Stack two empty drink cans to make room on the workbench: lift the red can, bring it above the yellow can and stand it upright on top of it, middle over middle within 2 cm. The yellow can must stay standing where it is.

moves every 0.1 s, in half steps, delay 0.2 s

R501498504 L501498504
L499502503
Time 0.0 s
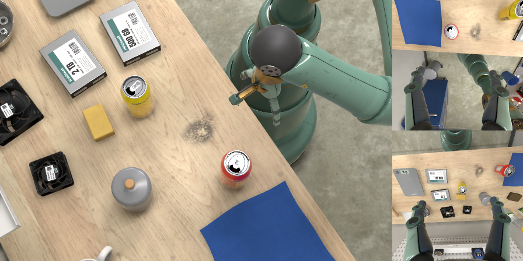C572 R489675379500600500553500415083t500451596i500549597e476659434 L528693328500600500446500584083t500550596i500451597e585677321

L499506498
L499516496e507496500
L497526492e507494500
L495536489e507494500
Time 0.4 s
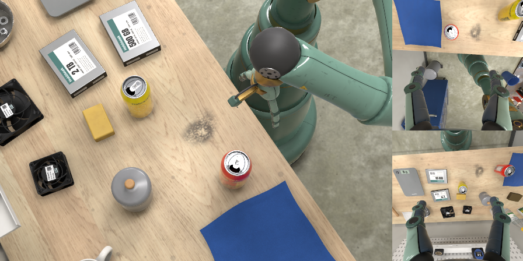C572 R489675379500600500553500415083t500451596i500549597e476659434 L528694327500600500447500585083t500550596i500451597e585677321

L493546486
L492552484
L492558484
L493562486
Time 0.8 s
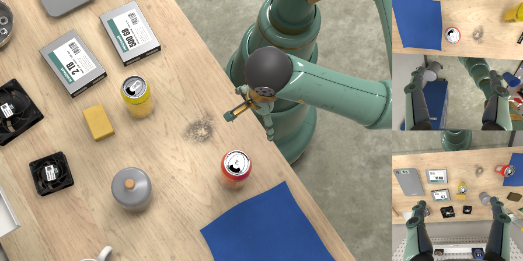C572 R489675379500600500553500415083t500451596i500549597e476659434 L527703323500600500446500584083t500550596i500451597e588676321

L496564486
L498568487
L500570488
L499570491
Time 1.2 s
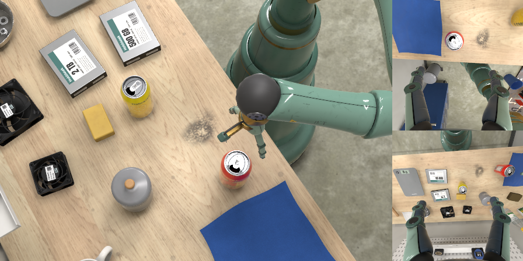C572 R489675379500600500553500415083t500451596i500549597e476659434 L525717320500600500446500584083t500550596i500451597e588681321

L497568495
L495562496
L498556497
L500548500
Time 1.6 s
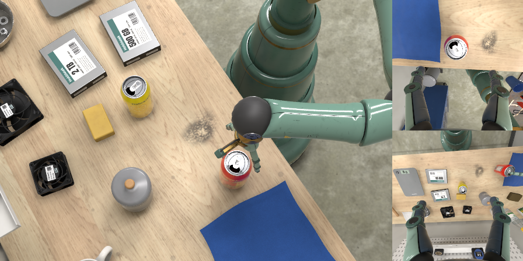C572 R489675379500600500553500415083t500451596i500549597e476659434 L524733317500600500446500584083t500550596i500451597e588685322

L501542502
L501532502
L502520503
L501508504
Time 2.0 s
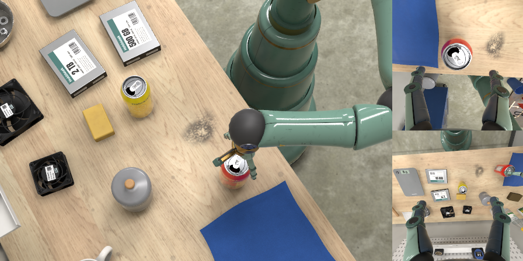C572 R489675379500600500553500415083t500451596i500549597e476659434 L524743316500600500446500584083t500550596i500451597e587689322

L501502504
hold
hold
hold
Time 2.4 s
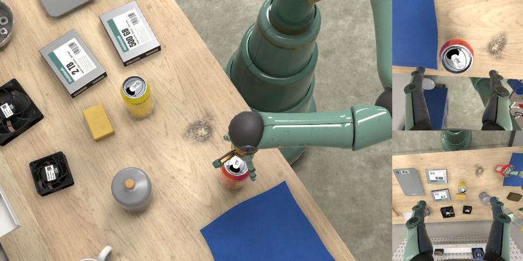C572 R489675379500600500553500415083t500451596i500549597e476659434 L524745316500600500446500584083t500550596i500451597e586690322

hold
hold
L502496506
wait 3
L501500502
L500502500
L499510498
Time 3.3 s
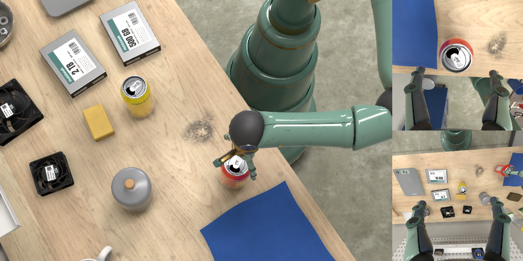C572 R489675379500600500553500415083t500451596i500549597e476659434 L524745317500600500446500584083t500550596i500451597e587690322

L497516499
L498522501
L499526503
L499530503
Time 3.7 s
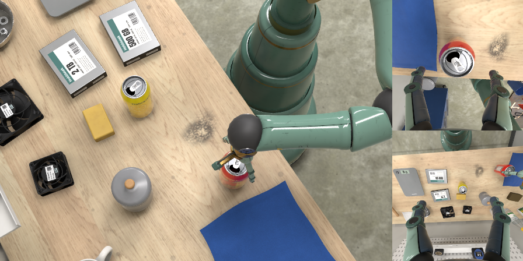C572 R489675379500600500553500415083t500451596i500549597e476659434 L524748316500600500446500584083t500550596i500451597e586691323

L499530503
L500524500
L501516502
L502508503
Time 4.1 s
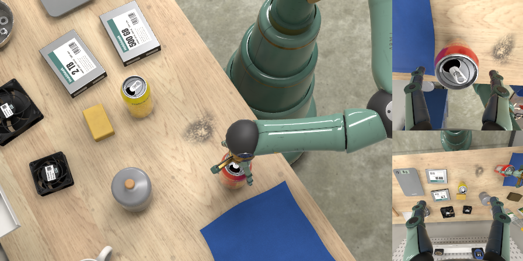C572 R489675379500600500553500415083t500451596i500549597e476659434 L523754316500600500446500584083t500550596i500451597e584694323

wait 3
Lt500495500i500505500
hold
Lt500495500i500505500
Lt500496500i500504500
Lt500496500i500504500
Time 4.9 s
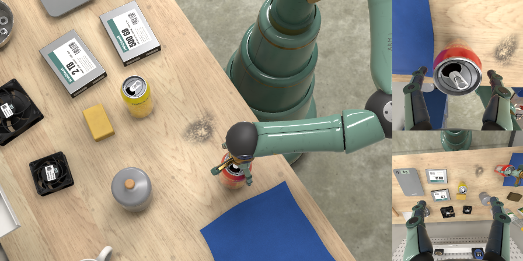C572 R489675379500600500553500415083t500451596i500549597e476659434 L524756316500600500446500584082t500547597i500453597e584695324

Li500504500
Lt500497500i500504500
Li500504500
Lt500497500i500504500
Lt500497500i500504500
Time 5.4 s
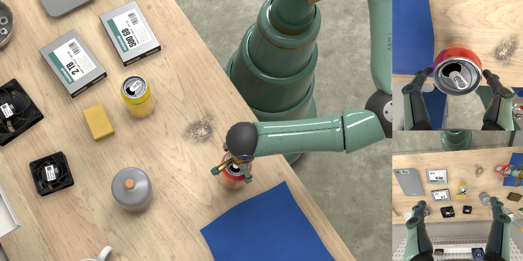C572 R489675379500600500553500415083t500451596i500549597e476659434 L524756316500600500446500584068t500540597i500461597e584695324

Lt500497500i500504500
Lt500499500i500501500
Lt500497500i500507500
Lt500492501i500515500
hold
Lt500489500i500515499
Li500514499
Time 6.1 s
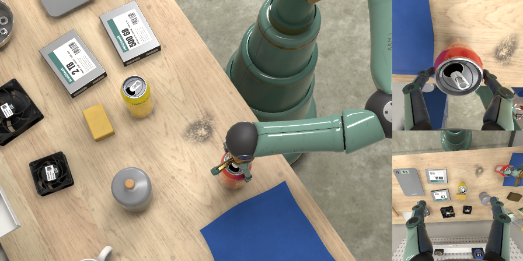C572 R489675379500600500553500415083t500451596i500549597e476659434 L524756316500600500446500584060t500537597i500466597e584695324

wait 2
L501496504
L501490504
L501484502
L501480502
L499474503
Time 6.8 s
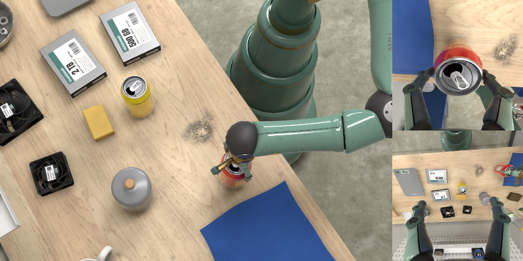C572 R489675379500600500553500415083t500451596i500549597e476659434 L524756316500600500447500584060t500536597i500466597e584695324

L499468506
L496462508
L496458508
L494458509
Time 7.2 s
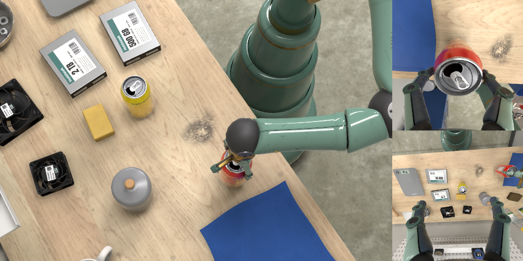C572 R489675379500600500553500415083t500451596i500549597e476659434 L523751316500600500447500585060t500536597i500466597e585693323

L489456509
L485456514
L482454517
L480458520
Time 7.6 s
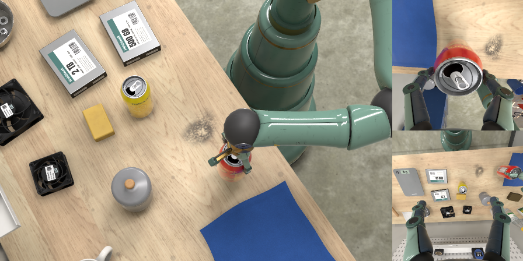C572 R489675379500600500553500415083t500451596i500549597e476659434 L522742317500600500446500584060t500536597i500466597e584690322

L477460523
L472462526
L467466529
L462470533e456494503
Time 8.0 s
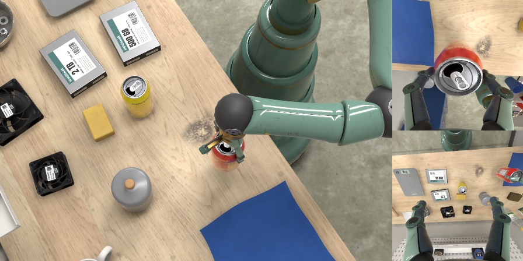C572 R489675379500600500553500415083t500451596i500549597e476659434 L517733321500600500447500585060t500536597i500466597e581689322

L458472535e450492504
L457474536
L455476537
L452482539
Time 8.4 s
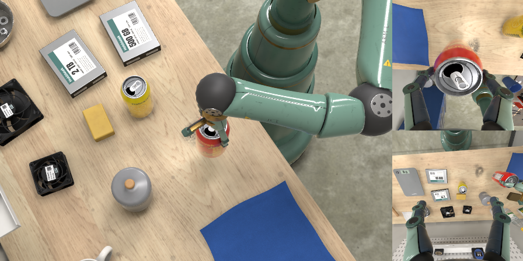C572 R489675379500600500553500415083t500451596i500549597e476659434 L509727327500600500446500584060t500536597i500466597e572688322

L449486539
L448490541
L448490544
L448494544
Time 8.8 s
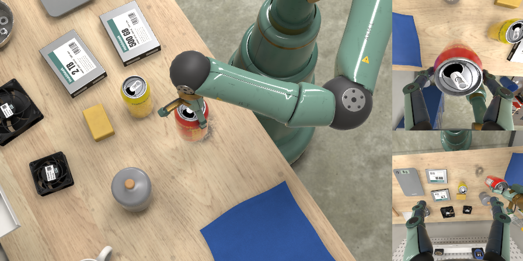C572 R489675379500600500553500415083t500450596i500549597e476659434 L498723334500600500446500584060t500536597i500466597e561688325

L448496544
L449498543
L453498541
L456498539
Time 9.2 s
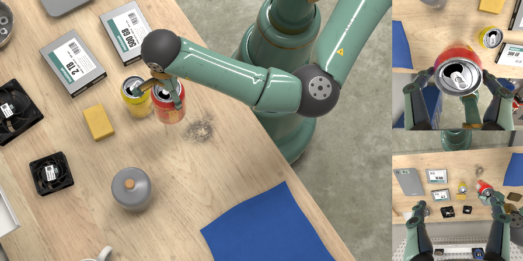C572 R489675379500600500553500415083t500450596i500549597e476659434 L488722342500600500446500584060t500536597i500466597e548688331

L457498536
L460498534
L465500530
L472500523e468488528
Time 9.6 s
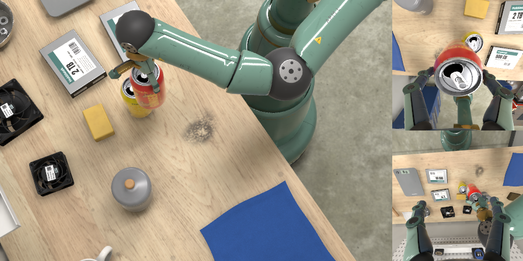C572 R489675379500600500553500415083t500450596i500549597e476659434 L478722350500600500446500584060t500536597i500466597e538687338

L479500519
L487500513
L494500509
L498498504
